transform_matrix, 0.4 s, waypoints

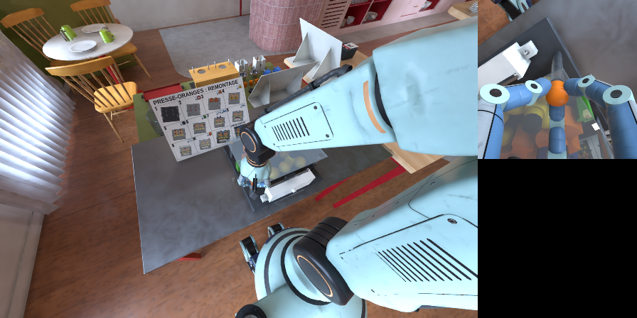R 233 46 971, 0 -1 -100, 86 51 0, 16, tips 0 -16 145, 13 9 144, -15 8 145. Base. Camera 38 183 1488, 49 -20 -85, -38 -92 0
matrix: -0.511 0.859 0.001 0.233 0.859 0.511 -0.007 0.046 -0.006 -0.003 -1.000 0.971; gripper: 0.016; thumb: 0.000 -0.016 0.145; index: 0.013 0.009 0.144; middle: -0.015 0.008 0.145
base: 0.000 0.000 0.000

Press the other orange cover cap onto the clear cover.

matrix: -0.511 0.860 0.000 0.233 0.860 0.511 -0.006 0.046 -0.005 -0.003 -1.000 0.968; gripper: 0.002; thumb: -0.001 -0.002 0.138; index: -0.009 0.000 0.130; middle: 0.011 -0.005 0.128
